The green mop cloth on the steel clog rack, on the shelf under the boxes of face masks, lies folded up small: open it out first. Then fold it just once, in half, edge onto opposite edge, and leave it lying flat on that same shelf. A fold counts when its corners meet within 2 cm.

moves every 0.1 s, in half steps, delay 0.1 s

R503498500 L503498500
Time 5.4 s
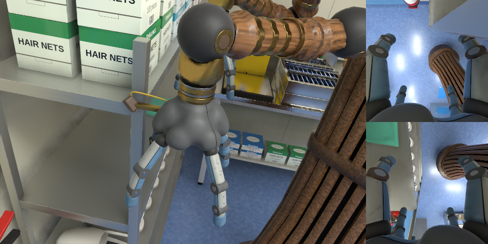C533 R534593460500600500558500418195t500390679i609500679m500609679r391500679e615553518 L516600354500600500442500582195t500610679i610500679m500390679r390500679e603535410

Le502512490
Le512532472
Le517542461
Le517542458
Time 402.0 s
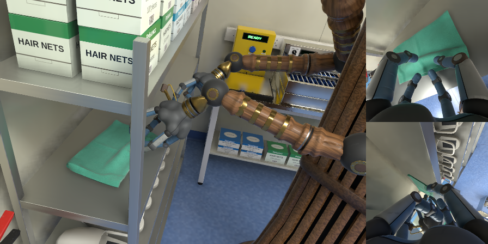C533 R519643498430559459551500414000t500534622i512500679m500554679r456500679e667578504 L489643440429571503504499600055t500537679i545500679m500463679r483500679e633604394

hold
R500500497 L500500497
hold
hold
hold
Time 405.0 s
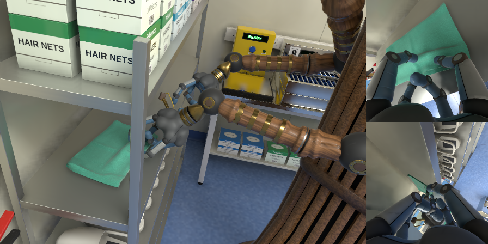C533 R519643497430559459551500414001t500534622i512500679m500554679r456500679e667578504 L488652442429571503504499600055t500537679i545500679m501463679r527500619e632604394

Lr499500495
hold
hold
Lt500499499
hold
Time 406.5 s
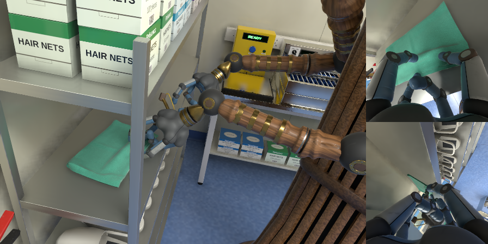C533 R519643497430559459551500414000t500534622i512500679m500554679r456500679e667578504 L488652442429571503504499600070t500553678i545500679m502463679r526500613e632604394

hold
hold
Lt500499500
hold
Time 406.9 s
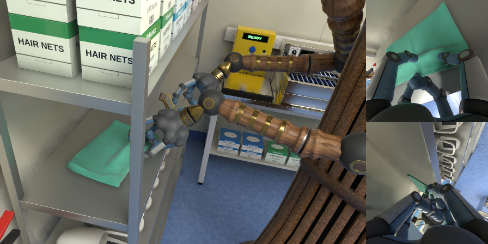C533 R519643497430559459551500414001t500534622i512500679m500554679r456500679e667578504 L488652442429571503504499600067t500550679i545500679m502463679r526500613e632604394

hold
L503494500
L503486502
L503484502500498500500
L502484501
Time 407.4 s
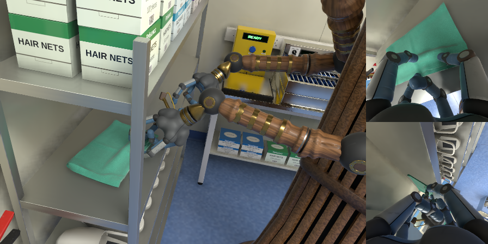C533 R519643497430559459551500414000t500534622i512500679m500554679r456500679e667578504 L489651442429571503503499600067t500550679i545500679m500463679r526500613e632604394

L502490501
hold
L501498498
hold
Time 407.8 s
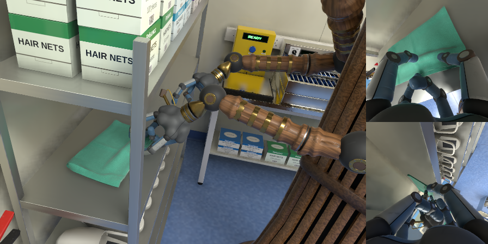C533 R519643497430559459551500414000t500534622i512500679m500554679r456500679e667578504 L488649442429571502503499600067t500550679i545500679m500463679r526500613e632604395

hold
L501498498
L500498500502500501500
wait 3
Lt500487500m500508501
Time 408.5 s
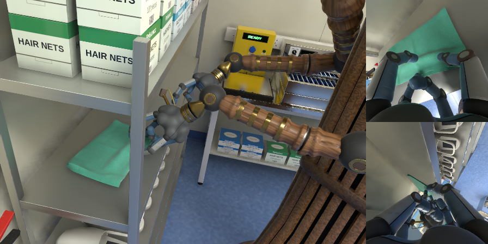C533 R519643497430559459551500414001t500534622i512500679m500554679r456500679e667578504 L488649443429570503503499600067t500550679i545500679m500463679r526500613e632604395

L503498500t500489503
Lt500488503m500509500
Lt500485500m500508499
Lt500486498
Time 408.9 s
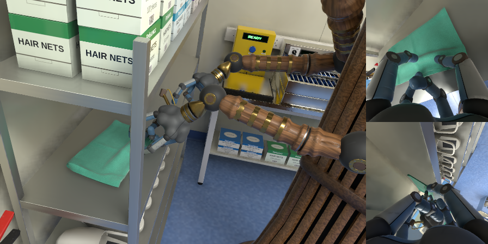C533 R519643497430559459551500414000t500534622i512500679m500554679r456500679e667578504 L488649443429570503503499600047t500538681i545500679m500471680r526500613e632604395

hold
hold
hold
hold
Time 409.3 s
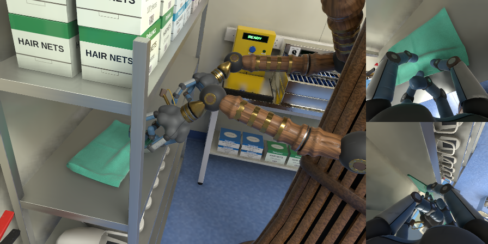C533 R519643497430559459551500414000t500534622i512500679m500554679r456500679e667578504 L488649443429570503503499600030t500525679i545500679m500475679r526500613e632604395

hold
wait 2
L505500503500498500500
L509500509
L511502512501496498500
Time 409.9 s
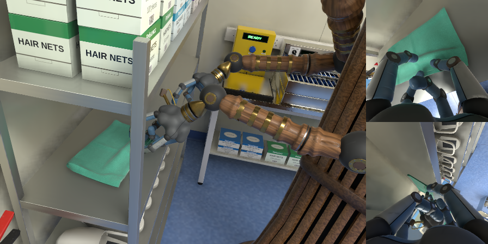C533 R519643497430559459551500414000t500534622i512500679m500554679r456500679e667578504 L489649444429570502502499600030t500525679i545500679m500475679r526500613e632604395

L509504511503496500500
L505506506
L503508502
L503508500
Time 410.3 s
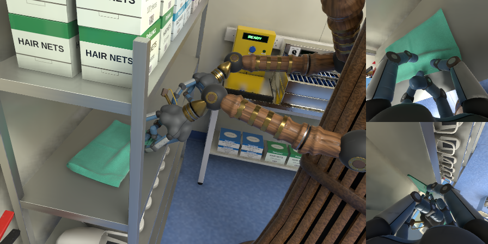C533 R519643497430559459551500414000t500534622i512500679m500554679r456500679e667578504 L490651446429571502500498600030t500525679i545500679m500475679r526500613e633603396

L501508498
L501506498
L501502498
hold
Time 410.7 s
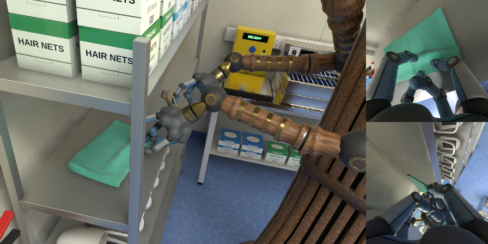C533 R519643497430559459551500414000t500534622i512500679m500554679r456500679e667578504 L490652446429571502500498600030t500525679i545500679m501476679r526500613e633603396

Lm499499500
Lm497499500
hold
L501500498m496498500
Lm495498500
Lt500512500
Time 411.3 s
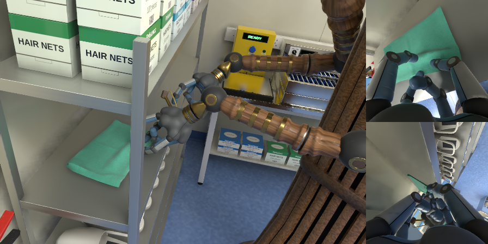C533 R519643497430559459551500414001t500534622i512500679m500554679r456500679e667578504 L490652446429571502500498600030t500525679i545500679m500475678r526500613e633603396

Lm495498501
Lm495498502
Lt500504500m495498503
Lm496498503
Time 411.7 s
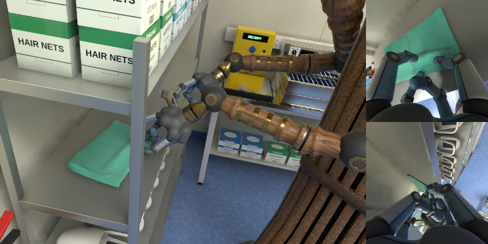C533 R519643497430559459551500414000t500534622i512500679m500554679r456500679e667578504 L490652446429570502500498600041t500536679i545500679m499475679r526500613e633603396

hold
Lm498498502
Lm498497501
Lm499496500
Lm499495499
Lm498494499
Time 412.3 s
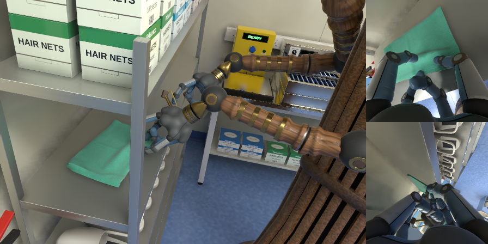C533 R519643497430559459551500414000t500534622i512500679m500554679r456500679e667578504 L490652446429571502500498600042t500537679i545500679m500475679r526500613e633603396

Lm498495499
Lm497496501
Lm497499502
Lm498505501
L501496498m498508500
